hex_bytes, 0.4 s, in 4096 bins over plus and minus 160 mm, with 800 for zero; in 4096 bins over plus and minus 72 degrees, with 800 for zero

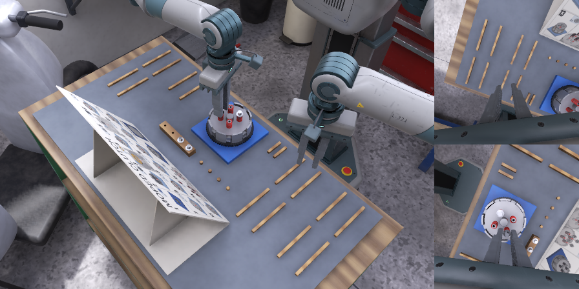R 6 794 703, 0 100 0, -51 0 -86, 19. L 205 749 506, 0 100 0, -95 0 32, 24. Camera 909, 0 81 59, 100 1 0

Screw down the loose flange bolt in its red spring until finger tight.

80380A7FF7FF7FD3DBD8F800801800800800800D0C
